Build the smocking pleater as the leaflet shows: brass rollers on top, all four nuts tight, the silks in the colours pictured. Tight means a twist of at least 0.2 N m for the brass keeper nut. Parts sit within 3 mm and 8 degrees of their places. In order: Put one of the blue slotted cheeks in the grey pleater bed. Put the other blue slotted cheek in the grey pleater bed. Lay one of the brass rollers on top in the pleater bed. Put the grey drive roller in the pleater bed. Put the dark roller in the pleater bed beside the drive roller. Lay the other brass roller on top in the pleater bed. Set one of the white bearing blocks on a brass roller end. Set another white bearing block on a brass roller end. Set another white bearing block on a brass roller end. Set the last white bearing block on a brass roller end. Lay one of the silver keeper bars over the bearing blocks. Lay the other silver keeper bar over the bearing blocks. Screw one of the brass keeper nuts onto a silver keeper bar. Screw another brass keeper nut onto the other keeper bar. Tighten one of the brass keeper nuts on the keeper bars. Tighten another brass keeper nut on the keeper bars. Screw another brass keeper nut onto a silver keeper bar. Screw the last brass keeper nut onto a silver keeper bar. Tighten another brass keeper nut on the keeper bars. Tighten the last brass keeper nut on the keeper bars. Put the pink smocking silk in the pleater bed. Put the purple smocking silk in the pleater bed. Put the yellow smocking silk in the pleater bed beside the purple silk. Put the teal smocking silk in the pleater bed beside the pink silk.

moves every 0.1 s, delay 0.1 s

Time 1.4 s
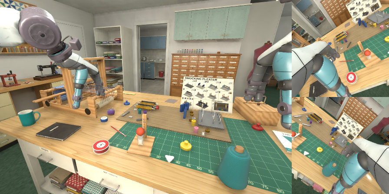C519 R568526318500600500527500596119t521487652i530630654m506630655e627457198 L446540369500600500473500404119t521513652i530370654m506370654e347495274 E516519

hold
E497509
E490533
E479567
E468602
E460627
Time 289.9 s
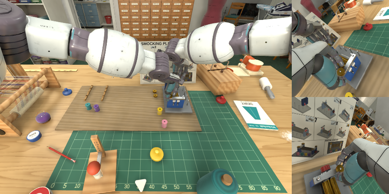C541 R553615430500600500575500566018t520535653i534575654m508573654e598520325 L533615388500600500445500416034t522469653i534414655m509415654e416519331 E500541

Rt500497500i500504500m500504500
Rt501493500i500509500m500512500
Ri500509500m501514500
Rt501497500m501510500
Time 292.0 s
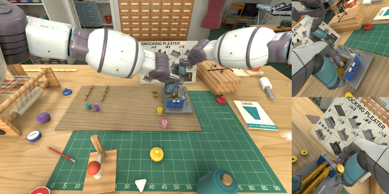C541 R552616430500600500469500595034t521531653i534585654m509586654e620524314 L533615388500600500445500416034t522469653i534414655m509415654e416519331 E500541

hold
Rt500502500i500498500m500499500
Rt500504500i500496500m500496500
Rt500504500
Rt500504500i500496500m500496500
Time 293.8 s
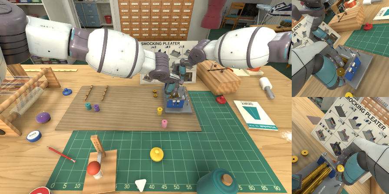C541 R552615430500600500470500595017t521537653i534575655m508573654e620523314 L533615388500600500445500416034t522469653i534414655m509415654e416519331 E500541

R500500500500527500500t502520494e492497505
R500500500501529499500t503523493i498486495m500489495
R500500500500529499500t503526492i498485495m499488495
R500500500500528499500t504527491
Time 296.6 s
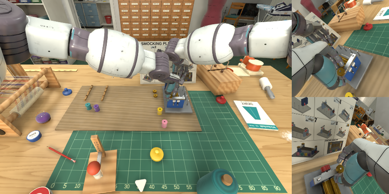C541 R552615429500600500575500566035t522530654i534586655m509586654e599522325 L533615388500600500445500416034t522469653i534414655m509415654e416519331 E500541

R500495500500475500500e523493488
R500498500500464501500e532497484
R502500500500458501500
R501500500500456501500
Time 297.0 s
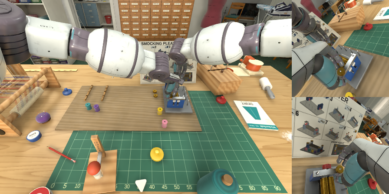C541 R552614429501600500552500586034t522531653i534585655m509586654e607519322 L533615388501600500445500416034t522469653i534414655m509415654e416519331 E500541

R501500500500459501500e530507483
R500500500500462502500e521502487
R500500501500467502500
R500502501501475502500e510507495
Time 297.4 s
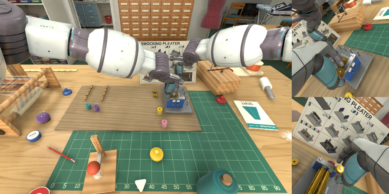C541 R552614429501600499497501600034t521531653i534585655m509586654e617521316 L533615388500600500445500416034t522469653i534414655m509415654e416519331 E500541

R501505500501484501500
R501504500500490501500
R500501500500494501500
R500499500500497501500
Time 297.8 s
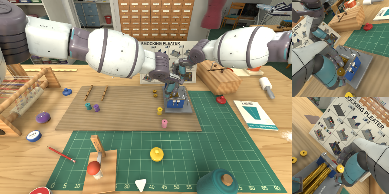C541 R552615429501600500471500596034t521531653i534585655m509586654e620524314 L533615388501600500445500416034t522469653i534414655m509415654e416519331 E500541

hold
hold
Rt500501500i500497500m500498500
Rt500504500i500494500m500495500
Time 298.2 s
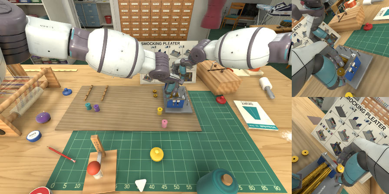C541 R552615429500600500468500595034t521531653i534585655m509586654e621524314 L533615388500600500445500416034t522469653i534414655m509415654e416519331 E500541

hold
Rt500504500i500494500m500495500
Rt500503500i500494500m500495500
Rt500503500i500494500m500495500
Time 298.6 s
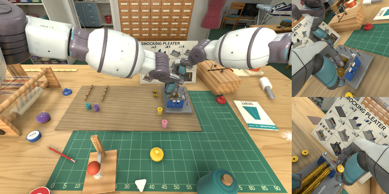C541 R552615429500600500468500595023t522535653i534578655m509580654e621524314 L533615388500600500445500416034t522469653i534414655m509415654e416519331 E500541

Rt500499500i500494500m500495500
Ri500499499m500495500
Rt500507499i499495499m500498499
Rt501519495i498491497m499494497
Rt503529490i497486495m499490494
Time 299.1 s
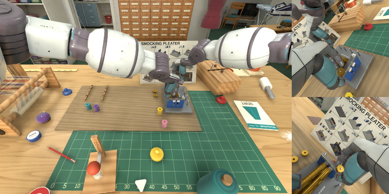C541 R552615430500600500468500595018t522536653i534574655m509575654e621524314 L533615388500600500445500416034t522469653i534414655m509415654e416519330 E500541

Rt502524492i498488495m499490495
R500500501500502500500t502526491i498486494m500490495
R500500500499511500500t502526491i497485495
R499500500499521499500
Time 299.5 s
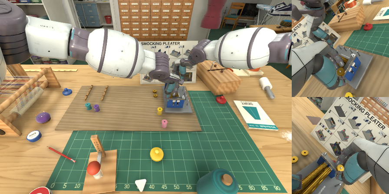C541 R552615430499600500471500596015t522538653i534574654m509574653e621524314 L533615388500600500445500416034t522469653i534414655m509415654e416519331 E500541

R499500500500527499500t503526491e486484506
R500500501501528499500
R500500501500528499500
R500500500500529499500e481493510
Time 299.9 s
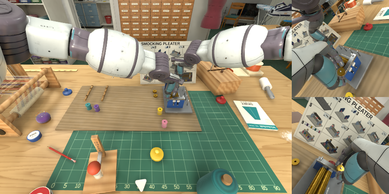C541 R552616430499600500507500600015t519539652i534573655m509574653e617520316 L533615388501600500445500416034t522469653i534414655m509415654e416519331 E500541

R500500500500529499500
R500500500500528499500t506526491m499490496
R500500500499528499500e475496512
R501500500499528499500
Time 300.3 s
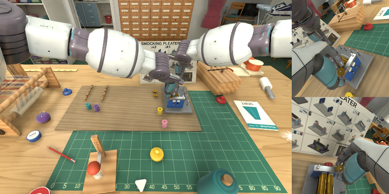C541 R552615429499600500545500589015t520539652i534573655m509574653e609518320 L533615388500600500445500416034t522469653i534414655m509415654e416519331 E500541

R500500500499528499500
R500500500500525499500
R500500500500516499500
hold
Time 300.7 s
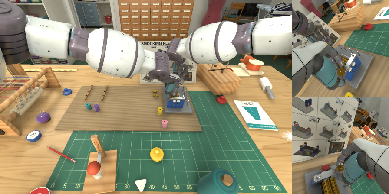C541 R552615429499600501574500568014t521539653i534573655m509574653e600519324 L533615388500600500445500416034t522469653i534414655m509415654e416519330 E500541

hold
Rt505525492
Rt502512497i499493498m500496499
Rt499500500i499500500m500500501
R501500500t500499500i500501500m500501500
hold
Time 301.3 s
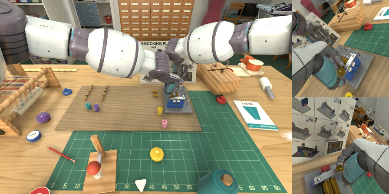C541 R552615429500600500575500566017t520537653i534575655m509574654e598519325 L533615388500600500445500416034t522469653i534414655m509415654e416519331 E500541

Rt500500499i500501499m500501499
Rt500500499i500501500m500502500
Rt500496500i500506500m500506500
Rt501492501i500512500m500510501
Ri500509500m500508501
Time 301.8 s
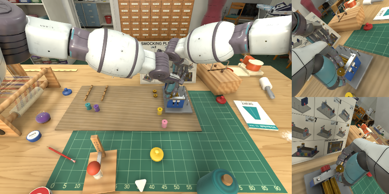C541 R553615429500600500575500566025t520534653i534579655m509579653e598519325 L533615388500600500445500416034t522469653i534414655m509415654e416519331 E500541

Rt501497501i500504500
Rt500501500
hold
R500499500500495500500e503496498
R500497500500488500500t500501500e510493494
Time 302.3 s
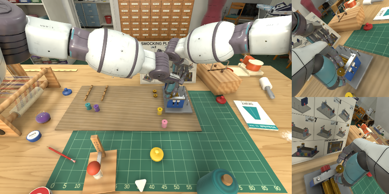C541 R553615429500600500575500566035t521530653i534585655m509585654e598519325 L533615388500600500445500416034t522469653i534414655m509415654e416519331 E500541

R500496500500477500500
R501498499500466501500
R501500499500459501500e536500482
R501500500500456501500
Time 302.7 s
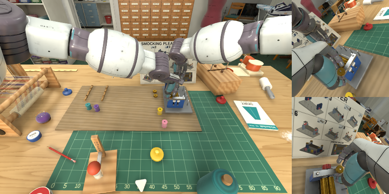C541 R552614430501600500553500585034t521531653i534585655m509585654e605518322 L533615388501600500445500416034t522469653i534414655m509415654e416519331 E500541

R500500500500458501500
R501500500500462501500e525508486
R500500500500466502500
R500502501501474502500
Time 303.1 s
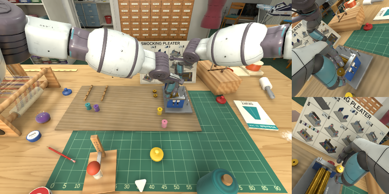C541 R552614429501600499498501600034t521531653i534585655m509585654e616519316 L533615388501600500445500416034t522469653i534414655m509415654e416519331 E500541

R500506501501483501500
R500504500500490501500
R500501500500493501500
hold
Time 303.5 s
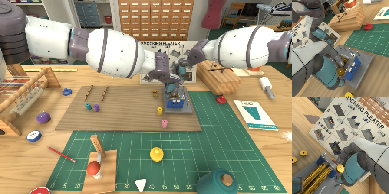C541 R552615429501600500471500596034t521531653i534585655m509585654e620523314 L533615388500600500445500416034t522469653i534414655m509415654e416519330 E500541

hold
hold
Rt500502500i500497500m501499500
Rt500505500i500494500m501496500
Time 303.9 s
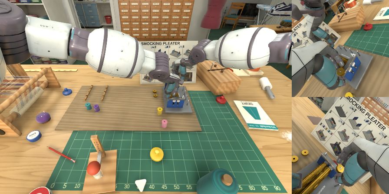C541 R552615429500600500468500595034t521531653i534585655m509585654e621524314 L533615388500600500445500416034t522469653i534414655m509415654e416519331 E500541

Rt500505500i500494500m500495500
Rt500505500i500494500m500495500
Rt500505500i500494500m500495500
Rt500499500i500494500m500495500
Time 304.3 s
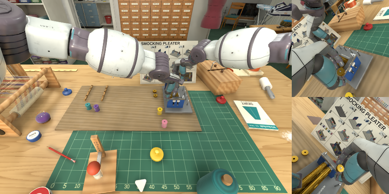C541 R552615429500600500468500595023t522536654i534578655m509580654e621524314 L533615388500600500445500416034t522469653i534414655m509415654e416519331 E500541

Ri500498499m500495500
Rm500495500
R500501500499502500500t500502500i499497499m500499500
R500500499499511500500t501513497i499492498m499496498e493489503
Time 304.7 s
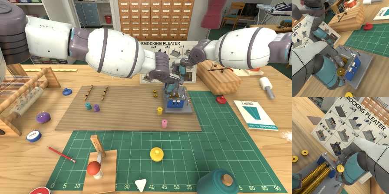C541 R552615429500600500468500595021t521534654i534576655m509575655e621524314 L533615388500600500445500416034t522469653i534414655m509415654e416519330 E500541

R500500499500521500500t502523493i498487496m499491495
R499499499500526499500t503530489i497483494m499487493
R499500500500526499500t504528490
R499499501501518499500m499487494e493499504
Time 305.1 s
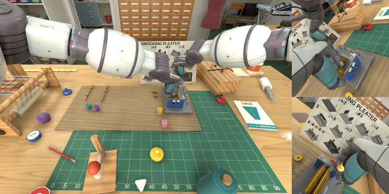C541 R553616429500600499496501600016t520538653i534575655m509574654e618520315 L533615388500600500445500416034t522469653i534414655m509415654e416519331 E500541

hold
R500499500
R500499500500500500500
Rt506525492i497485495m500491496
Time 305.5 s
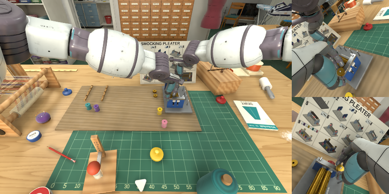C541 R552616429500600500507500600015t519538653i534574655m508573653e616520316 L533615388500600500445500416034t522469653i534414655m509415654e416519331 E500541

R500499501499506500500t505519494i498488496m501494497
R500499500499518500500
R499500500500527500500t505522493i497486495m500492497e481496511
R499500500500531499500t505525492i496485495m499490496
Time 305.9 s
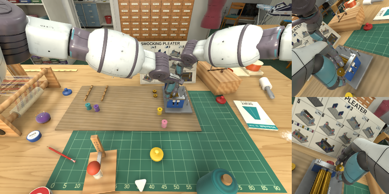C541 R552616429499600500522501598016t520538653i535574655m509573653e614520317 L533615388500600500445500416034t522469653i534414655m509415654e416519331 E500541

R499500501500532499500t506528490i496484494m499489495
R499500501500532499500e471498514
R500500501500525499500
R500500501500513499500m500490496
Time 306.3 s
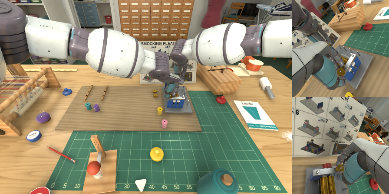C541 R552615429499600500561500579015t520538653i534574655m508573653e606519322 L533615388500600500445500416034t522469653i534414655m509415654e416519331 E500541

hold
hold
R500500501
Rt505521494i498488496m500492497
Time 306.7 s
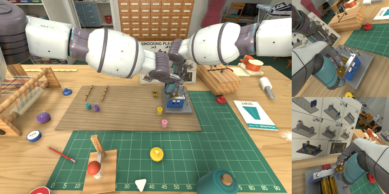C541 R552616429500600501566500575015t519538653i534574655m508573653e602519324 L533615388500600500445500416034t522469653i534414655m509415654e416519331 E500541

Rt502507498i499496499m500497499
Rt500499500i500501500m500501500
hold
Ri500501500m500501500
Rt501500500i500501500m500501500
Rt501498500i500503500m500503500
Rt501494500i500509500m500509500
R500500500t502493500i499509500m500512500
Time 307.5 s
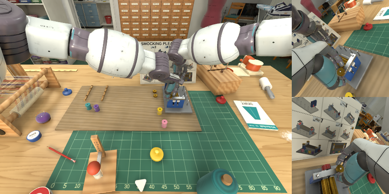C541 R552615430500600500566500575021t519535653i534576655m508576654e602519324 L533615388500600500445500416034t522469653i534414655m509415654e416519331 E500541

Rt502496500m501509500
Rt501500500m501503501
hold
R500499500499499500500
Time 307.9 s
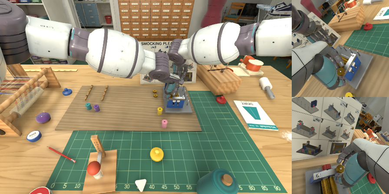C541 R552615429500600500566500575036t521529653i533585655m509587654e602519324 L533615388500600500445500416034t522469653i534414655m509415654e416519331 E500541

R500498500500493500500t500501500m500499500
R500496500500485500500
R501497499500475500500e524497487
R500498500500467500500
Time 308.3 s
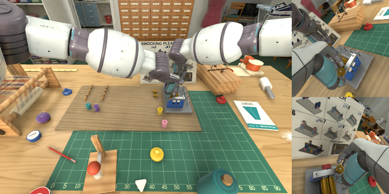C541 R553615429500600500558500581034t521530653i533585655m509585655e605519322 L533615388501600500445500416034t522469653i534414655m509415654e416519330 E500541

R501500500500463501500e529502484
R500500500500462501500
R501500500500463501500
R500502499500465501500e520511489
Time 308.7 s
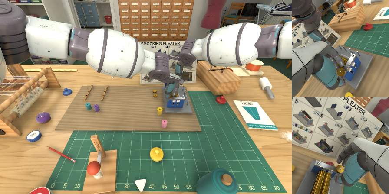C541 R552614430501600500514500599034t521531653i533585655m509585655e614519317 L533615388501600500445501416034t522469653i534414655m509415654e416519331 E500541

R501502500500472502500
R500503501500481502500
R501505500500489501500
R499502500500493501500
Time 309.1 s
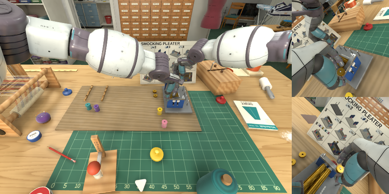C541 R552615430501600500475501597034t521531653i533585655m509585655e620524314 L533615388501600500445500416034t522469653i534414655m509415654e416519331 E500541

R500500500500496501500
hold
hold
R500500500500500500500i500498500m500498500
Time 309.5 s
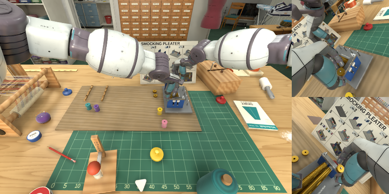C541 R552616430500600500468500595034t521531653i533585655m509585655e621526314 L533616388500600500445500416034t522469653i534414655m509415654e416519331 E500541

Rt500504500i500495500m500495500
Rt500505500i500494500m500495500
Ri500494500m500494500
Rt500504500i500494500m500494500
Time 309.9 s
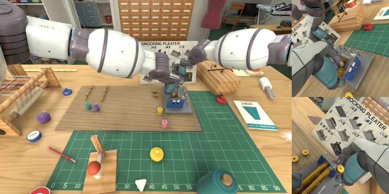C541 R552616430500600500468500595026t521534653i533580655m509581655e621526314 L533616388500600500445500416034t522469653i534414655m509415654e416519331 E500541

Rt500504500i500494500m500494500
Rt500499500i500499500m500494500
Rt500502499i500497499m500498499
Rt501514496i499492497m499494497
Rt503525492i498487495m499490494
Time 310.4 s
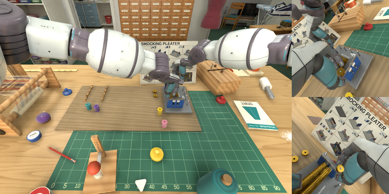C541 R552616430500600500468500595020t521535653i534576655m509575655e621526314 L533616388500600500445500416034t522469653i534414655m509415654e416519331 E500541

R500499499500501500500t503530490i498485495m499487494
R500499500500509500500e496490501
R499499500500519500500t504527491
R499499499500526499500
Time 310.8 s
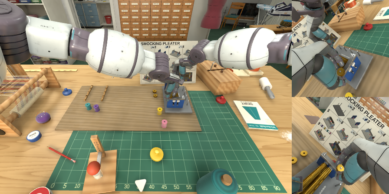C541 R552616429499600500472500596016t521538653i534575655m509574654e621525314 L533615388500600500445500416034t522469653i534414655m509415654e416519331 E500541

R499499500500528499500e486488507
R499499500500528499500
R500499500500528499500e480492511
R500499500500529499500
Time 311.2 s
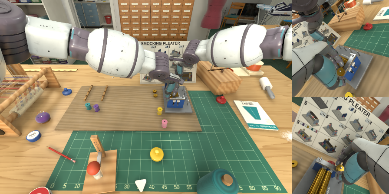C541 R552615429499600500513500599016t520538653i534575655m509574654e616520316 L533615387500600500445500416034t522469653i534414655m509415654e416519330 E500541

R499499500500529499500
R499500500500528499500e476499513
R499499500500528499500
R500499500499528499500e473499513
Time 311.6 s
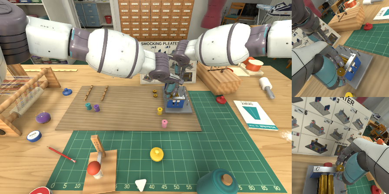C541 R552616429499600500550500587016t519538653i534574654m509574654e608519321 L533615388500600500445500416034t522469653i534414655m509415654e416519331 E500541

R499500500499528500500t507528490
R499499500499520499500
hold
R500499501500502499500t510527491
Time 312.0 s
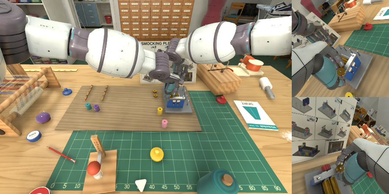C541 R552615429500600500575500567014t517539652i535574654m509574654e599519325 L533615388500600500445500416034t522469653i534414655m509415654e416519330 E500541

hold
hold
Rt507517495i498492497m499492496
Rt501503500i500499500m500499500
Rt500499500i500501500m500501500
